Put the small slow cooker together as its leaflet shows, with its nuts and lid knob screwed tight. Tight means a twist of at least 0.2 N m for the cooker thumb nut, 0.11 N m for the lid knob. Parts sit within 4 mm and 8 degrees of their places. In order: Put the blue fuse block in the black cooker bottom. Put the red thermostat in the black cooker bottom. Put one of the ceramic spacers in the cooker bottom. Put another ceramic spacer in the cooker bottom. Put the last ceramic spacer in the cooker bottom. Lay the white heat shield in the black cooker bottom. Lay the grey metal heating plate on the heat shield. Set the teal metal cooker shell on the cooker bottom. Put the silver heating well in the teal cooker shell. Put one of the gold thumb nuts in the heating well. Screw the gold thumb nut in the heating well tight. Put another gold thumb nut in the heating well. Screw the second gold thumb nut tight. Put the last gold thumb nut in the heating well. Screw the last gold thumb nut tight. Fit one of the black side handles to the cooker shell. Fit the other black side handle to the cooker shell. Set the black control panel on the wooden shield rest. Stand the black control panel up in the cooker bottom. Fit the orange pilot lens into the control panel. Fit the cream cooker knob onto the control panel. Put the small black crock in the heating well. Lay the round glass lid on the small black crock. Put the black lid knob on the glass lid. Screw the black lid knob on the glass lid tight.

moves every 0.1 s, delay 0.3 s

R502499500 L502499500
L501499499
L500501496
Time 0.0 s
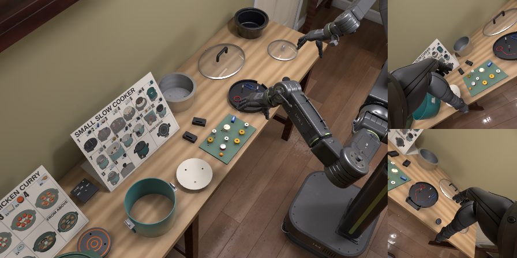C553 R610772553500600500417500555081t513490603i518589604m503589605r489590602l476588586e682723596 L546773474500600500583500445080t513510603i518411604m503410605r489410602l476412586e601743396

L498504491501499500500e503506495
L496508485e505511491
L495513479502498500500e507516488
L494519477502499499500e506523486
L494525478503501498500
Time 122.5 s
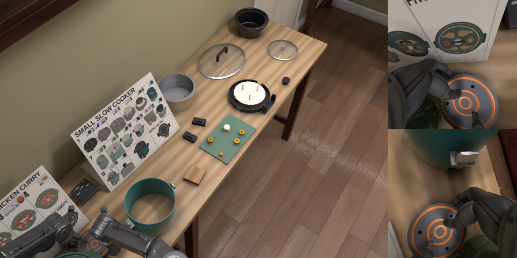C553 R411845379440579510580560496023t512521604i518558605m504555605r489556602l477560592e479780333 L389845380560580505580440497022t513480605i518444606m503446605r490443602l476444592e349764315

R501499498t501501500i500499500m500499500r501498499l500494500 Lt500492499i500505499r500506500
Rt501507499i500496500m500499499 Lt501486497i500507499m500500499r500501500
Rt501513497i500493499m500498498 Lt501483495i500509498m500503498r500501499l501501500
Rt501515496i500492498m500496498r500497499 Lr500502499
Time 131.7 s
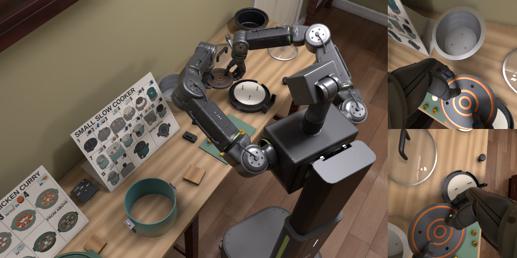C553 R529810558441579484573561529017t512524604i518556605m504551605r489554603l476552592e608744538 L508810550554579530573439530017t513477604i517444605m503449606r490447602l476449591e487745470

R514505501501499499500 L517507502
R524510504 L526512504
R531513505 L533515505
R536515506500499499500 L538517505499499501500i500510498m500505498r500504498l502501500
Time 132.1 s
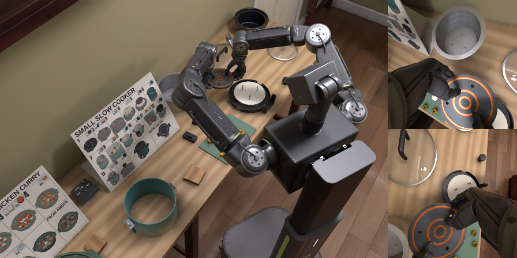C553 R530811558441579484573561529017t512524604i518556605m504551605r489554603l476552591e610744538 L510811550554579530573439530017t513477604i517444605m503449606r490447602l476449591e488746471

R539515506t499511498i499490497l501500500 L541518505
R540515507e529502505 L542517505500499501500
R540514507501498499500e530502504 L542517506
R541514507 L542516506500499501500
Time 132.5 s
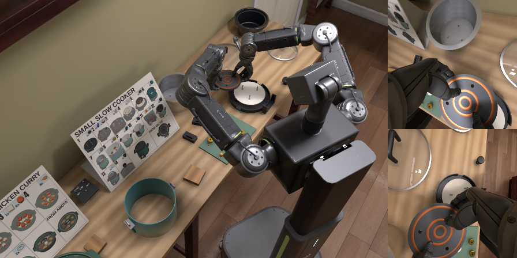C553 R541816560441579483573561530017t512524604i518556605m504551605r489553603l476552591e619745541 L520816552554579530573439531018t513477604i518444606m503449606r490447602l476449592e492747475

R541514507 L542516506e529507521
R540514507500499498500 L542517505
R538516507 L540519505
R532518505 L534521504500499502500
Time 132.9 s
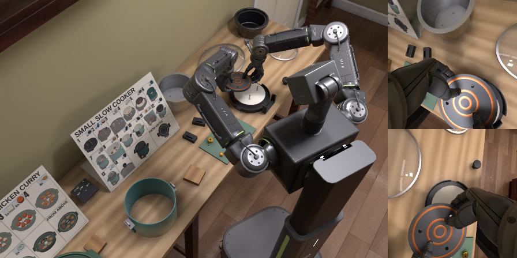C553 R553820563441579483573561531017t512524604i517556605m504551605r489553603l477552591e630745542 L533821554554578531572438531018t513477604i518444606m503449606r490447602l476449592e498750481

R524521503501499499500e518517504 L525523502
R515520502e509518505 L516523500
R507517500 L508519499
L503513498
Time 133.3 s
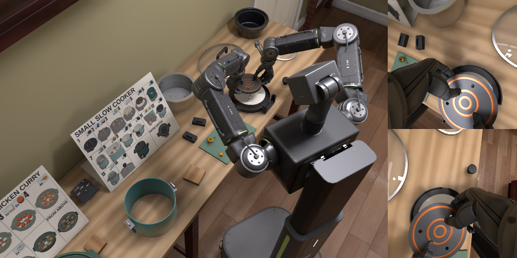C553 R564827565442579482573561531017t512524604i517556605m504551605r489553603l477552591e639749543 L544827556553578532572438532018t513477604i518444606m503449606r490447602l477450592e505753486

R500505499 L501507498
R500500499
hold
hold
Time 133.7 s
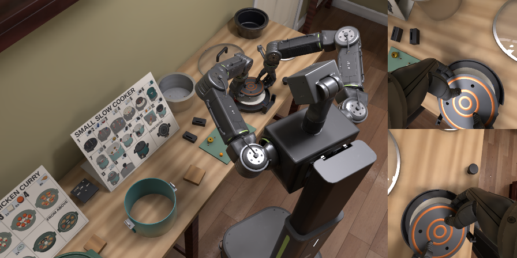C553 R566831566442579482572561532017t512524604i517556605m504551605r489553603l477552591e640752544 L546832556553578532572438532018t513477604i518444606m503449606r490447602l477450592e507755488

hold
R499498499
R499500499502501501500 L499501499501501504500
R499502498504501503500r501496499l499500500e504507501 L499502499502502506500t498487497i500512497l501501500
R499504498 L499504499
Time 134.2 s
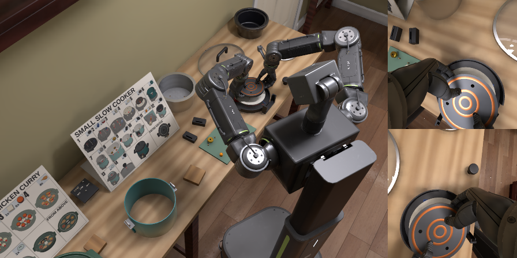C553 R566832566442579482572561532017t512524604i517556605m504551605r489553603l477552591e640753544 L546832556553578532572438532018t513477604i518444606m503449606r490447602l477450592e507755488

R500504498e504511502 L500505499
R500505499 L500506498e502509503
R499505499l501499500 L500507498e500512503
R499505499 L499507498e500512503
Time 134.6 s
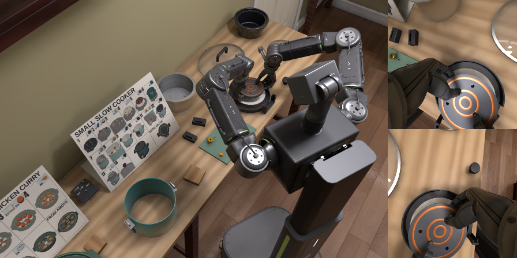C553 R566833566439578485571562533017t512524604i517556605m504551605r489553603l476552591e642755544 L546833557551579533574440529018t513478604i518444606m503449606r490447602l476450592e508755488

R499504499 L500507498
R499504498 L500506498
R500505498 L500506498
R500505498 L500507498
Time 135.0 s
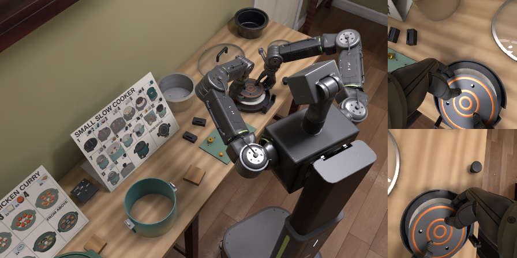C553 R566835566439577485571563533017t512524604i517556605m504551605r489553603l476552592e643757544 L545835557551579533574440529018t513478605i518444606m503449606r490447602l476450592e507758488

R500505499 L500507498
R499503499
R499501499501500499500
Li499509497m501504497r500503499
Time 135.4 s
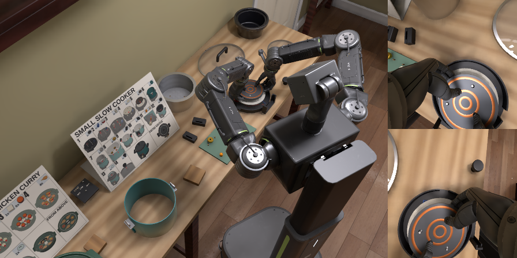C553 R566837566438577485571563533017t512524604i517556605m504551605r489553603l476552592e642758544 L546837557551579533574440529018t513478605i518444606m503449606r490447602l476450592e507759488

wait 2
Rt500511497m500495498l499500500
L500499499500500500500
hold
R499499498
hold
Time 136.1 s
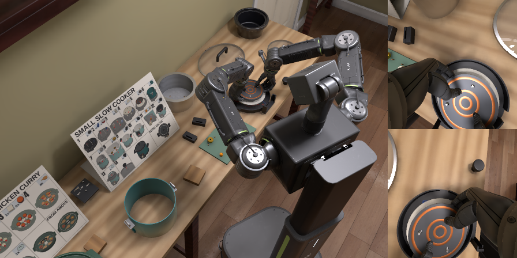C553 R566838566438577485571563533017t512524604i517556605m504551605r489553603l476552592e642758545 L546838557551579533574440529018t513478605i518445606m503449605r490447602l477450592e507759488

L500499498500500500500t497487496i500511497
hold
hold
hold
Rt501511497l500499500 Lt498488497i499510497m500504498
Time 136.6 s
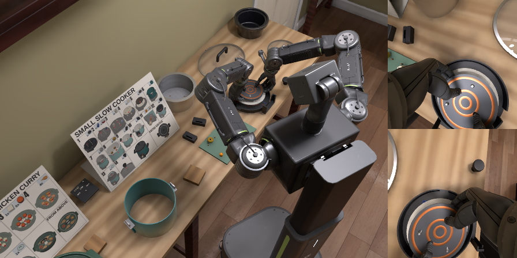C553 R566838566438577485571563533017t511524604i517556605m503551605r489553603l475552592e642758545 L546838557552578534573439529018t513477604i518445606m503449605r490447602l476450592e506759488

Rt501505499i500496499m500497499r500498499 Lt499494499i500505499m500502499r500502499l500501500
Rt500499500i500501500m500501500r500501500l500501500 Lt500501500i501500500m500499500r500499500l500499500
Li500499500
Rt500498500i500501500m500502500r500502500l500502500 Lt500502500i500498500m500498500r500498500l500498500
Rt500497500i500502500m500503500r500502500l500503500 L499500499t500502500i500498500m500497500r500498500l500498500
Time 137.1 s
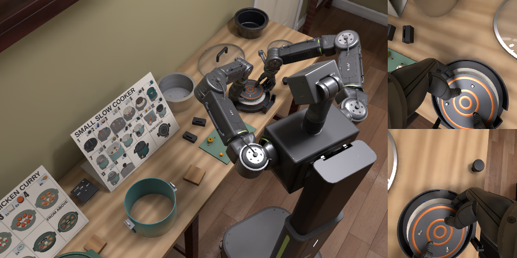C553 R566838566438577485570563533017t512524604i517556605m503551606r489553603l475552592e642758545 L546838557552578534573438529018t513477604i518445606m503449605r489447602l476450592e506759488

Rt500496500i500503500m500504500r500503500l500504500 Lt500504500i500496500m500496500r500496500l501496500
Rt500495500i500504500m500505500r500503500l500504500 L499500499t500505500i500495500m500495500r500496500l501496500
Rt500497500i500505500m500506500 Li500494500m500494500
Rt500499500r500502500 Lt500501500i500494500r500499500
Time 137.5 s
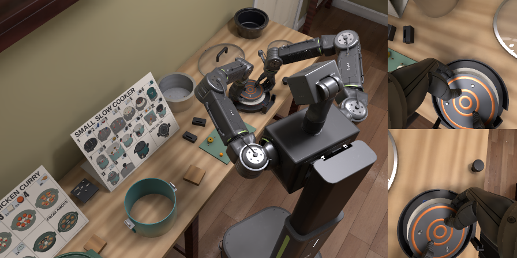C553 R566837566439578485571562534021t512521604i517558605m503552605r489556603l475555592e642758545 L546837557552578534573439529021t513480604i518443606m503447605r489444602l476448592e506759488

Ri500504500m500506500 Lt500499500m500494501
R501501500i499504500m500505501 L498501498500500501500i500495501
R502500501m500505501 L496502498499500503500i500495501
R504500502i500504501m500505502 L495502497m500495501
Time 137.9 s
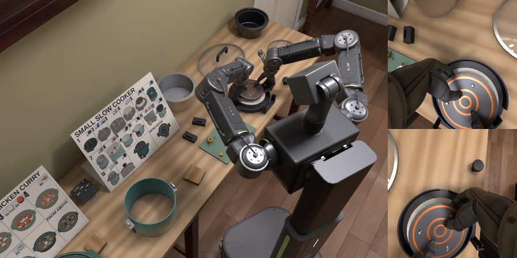C553 R566837566439578485571562534027t511518604i517560605m504555604r489558603l475558592e641758545 L546837557552579534574439529028t513483604i518441605m503445604r489441602l477444592e506759488

R505499502 L494501497i501494501
R505499502m500505502 L493501497500500501500
R505499502 L493500497m500495502
R504499502 L493500497i501493501
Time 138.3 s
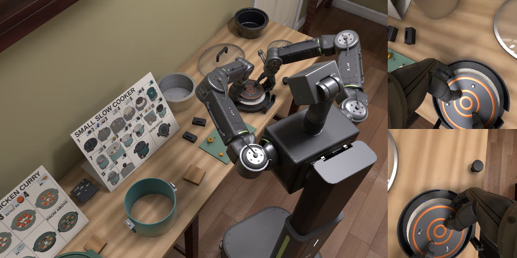C553 R567837566439578485571562534028t512518604i516561605m504556605r489559603l475558592e642758544 L545837556550580533575441530027t513482604i518441605m504444604r489441602l477444592e507759488

R504499502 L494499497
R504499501i500502501m499502500 L495500498m499497501
Rm499501500 Li500494501
Lm500499500
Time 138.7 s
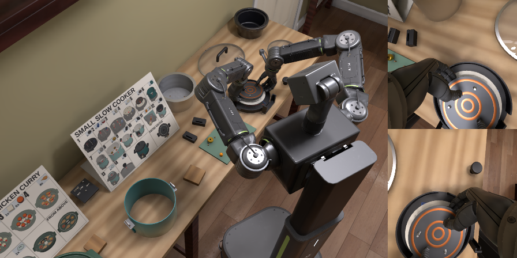C553 R568837567439578485571562534030t512518604i517562605m504559606r489559603l475558592e644758544 L543837556549580533575441530029t513482604i519440605m504442605r489441602l477444592e505758488

Ri500501500m500499500
Lm501500500
Rm501498500 Lm500501500
R499499499m501498499
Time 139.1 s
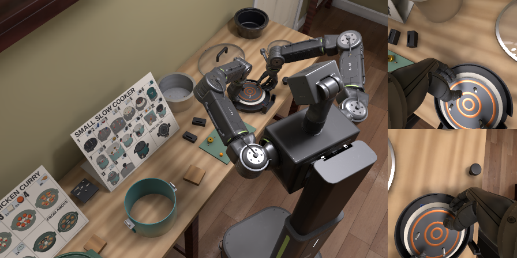C553 R569837568439578485571562534030t512518604i517562606m503559606r489559603l475558592e644758544 L543837556549580533576441529030t513482604i518439606m503441606r489441602l477444592e505758488

Lm500502500
R500498499 L498497498
R502491500 L495486497
R504482501i500500499 L492471496m500501499
R504471502t500501500i501498499m500503500r500503500l500504500 L493453497i500500499m500499500r500499500l500498500
R504465501t501501500i501497500r500502499l501504500 L496441497t499499500i499505499m500497500l500494500e497470490
R503467500 L499444498i499506499
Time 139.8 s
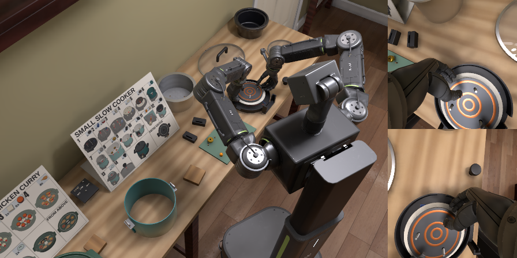C553 R569835568439578485571562533029t512518604i517563606m504557605r489559603l475558592e645757544 L542835556549580533575442530031t513482604i519434606m504443606r489441602l477444592e504756487

R501474499l501501500 L500454498
R500484499 L500472499
hold
hold
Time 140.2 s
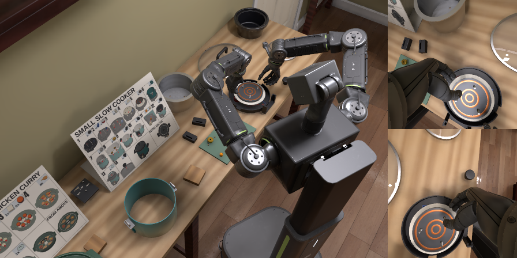C553 R571826569439578486571562534028t512519604i518560605m504560605r489560602l476561592e648753542 L540818555549580533576441530029t513482604i518439605m504441605r489440602l477439592e503748483

hold
L500499498
hold
hold
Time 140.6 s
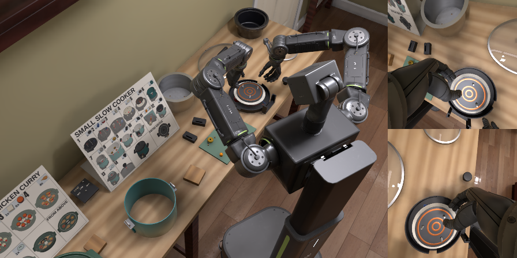C553 R571823569439578485571562534028t512519604i518560605m504560605r489561602l476562592e648753542 L540813555549580533575441530029t513481604i518440605m503440605r489440602l477438592e503746483

hold
R498499498 L498500498
R497499497 L497500497
hold
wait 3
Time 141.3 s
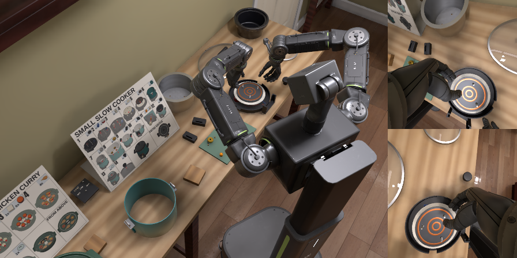C553 R570823569439578485571562534028t512519604i518560605m504560605r489561602l476562592e648753542 L540814555549580533575441530029t513481604i518440605m503440605r489440602l477438592e502746482

hold
B500500503
B499501512
B497503523
R499499498 B496505534
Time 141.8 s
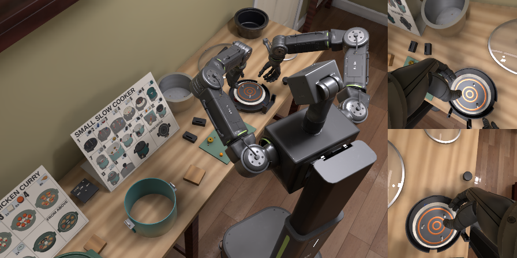C553 R570823568439578485571562534028t512519604i518560605m504560605r489561602l476562592e648752542 L540814555549580533575441530029t513481604i518440605m503440605r489440602l477438592e502746482

B494506544
B493506553
B492507561
B492508568
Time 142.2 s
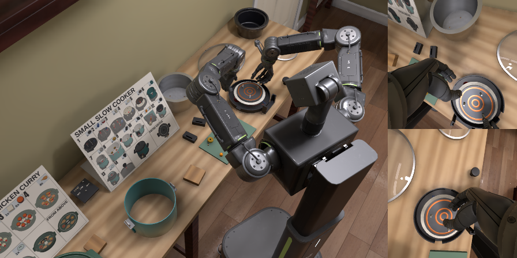C553 R556823563441578480568562540028t512519604i518560605m504560605r489561602l476562592e636752545 L527814547546580538572441537029t513481604i518440605m503440605r489440602l477438592e497746471

B491509574
B490509578
B490509581
B490510582
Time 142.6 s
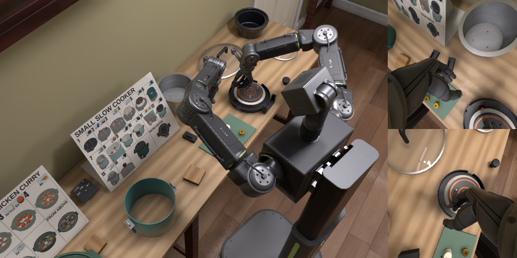C553 R530823549446578468558562552028t512519604i518560605m504560605r489561602l476562592e612753546 L505814528538580546564441550029t513481604i518440605m503440605r489440602l477438592e489746447

B490510582
B490509579
B490509576
B491509571
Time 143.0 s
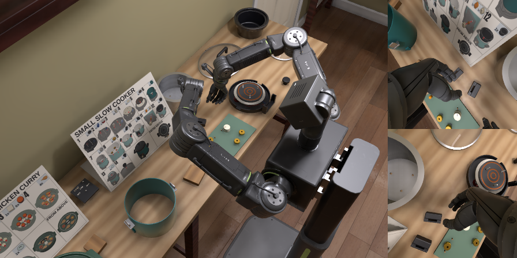C553 R502823525455578457544562565028t512519604i518560605m504560605r489561602l476562592e582753542 L483814498526580554550441564029t513481604i518440605m503440605r489440602l477438592e487746416

B492508565
B493506557
B494506549
B495505539
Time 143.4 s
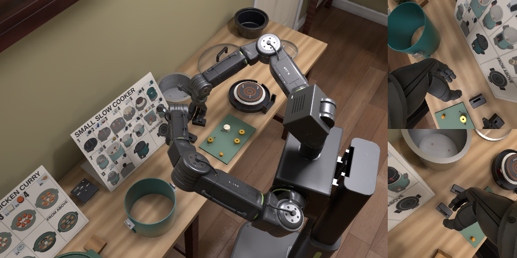C553 R483823498465578448530562573028t512519604i518560605m504560605r489561602l476562592e558753532 L470813468514580558536441573029t513481604i518440605m503440605r489440602l477438592e491746389

B496503529
B498502518
hold
hold
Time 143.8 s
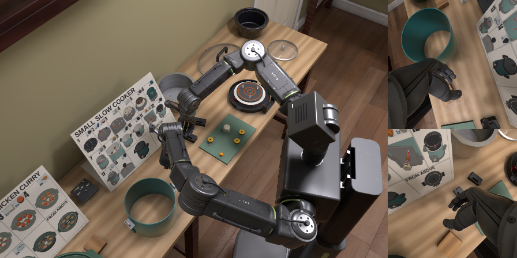C553 R474823482472578444521562576028t512519604i518560605m504560605r489561602l476562592e545753524 L465814450507580559527441576029t513481604i518440605m503440605r489440602l477438592e496746375

hold
hold
hold
R501499498
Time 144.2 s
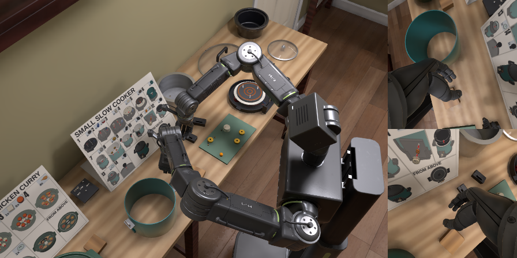C553 R474823480472578444520562576028t512519604i518560605m504560605r489561602l476562592e544753523 L465814448506580559526441577029t513481604i518440605m503440605r489440602l477438592e496746373

hold
hold
hold
Rt500499501i500502501m500499500
Rt500492502i499510502m500491495r501494498l501499500
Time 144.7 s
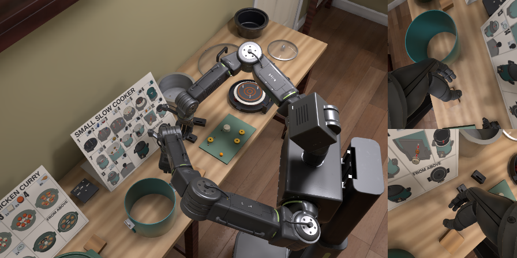C553 R474823480472578444520562576028t512519604i518560605m504560605r489561602l476562592e544753523 L465814448506580559526441577029t513481604i518440605m503440605r489440602l477438592e496746373

Rt500482501i497520501m500482481r502480486l503487496
Rt501475499i496524498m501479466r502473468l505475483
Rt500478497i496519496m502487466r501481461l505473465
Rt500487497m501497479r500494471l504485465
Rm500499491r500499487l501497477
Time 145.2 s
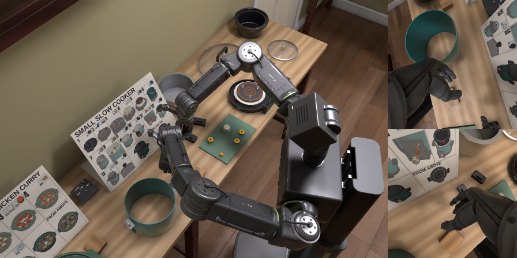C553 R474823480472578444520562576045t512503606i515579607m504541586r491540587l479547587e544753523 L465814448506580559526441577029t513481604i518440605m503440605r489440602l477438592e496746373

Rm500500496r501500498l500501491
Rm500499498r501500498
Rr501500498l500500499
Rr500500497l500500499
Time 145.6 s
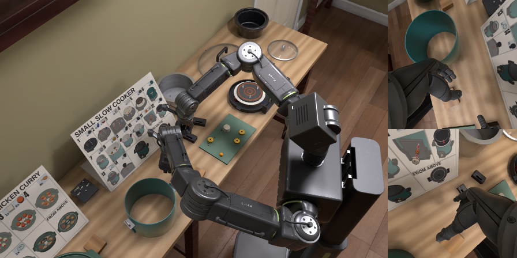C553 R474823480472578444520562576059t512490603i513587604m505537564r491533559l482533552e544753523 L465814448506580559526441577029t513481604i518440605m503440605r489440602l477438592e496746373

Lt500502501i500497501m500502499
Lt500509502i499489502m500512491r500508496l501503499
Lt500520501i497479501m501519478r501519484l503516493
Lt500525498i495477498m502520464r502524467l506527479
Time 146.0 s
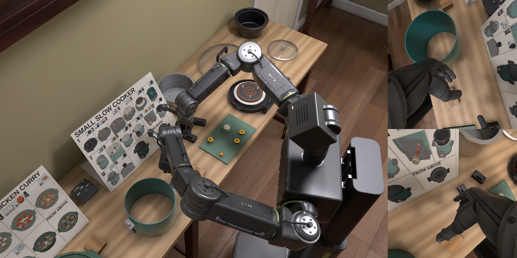C553 R474823480472578444520562576059t512490603i513587604m505536563r492533556l482533550e544753523 L465814448506580559526441577029t513482605i518439606m504441605r489440602l477438592e496746373

Lt500520497i496483496m502511471r502517460l505525467
Lm501503481r501507474l503512468
Lm500502494l500502479
Lm500500496r500500498
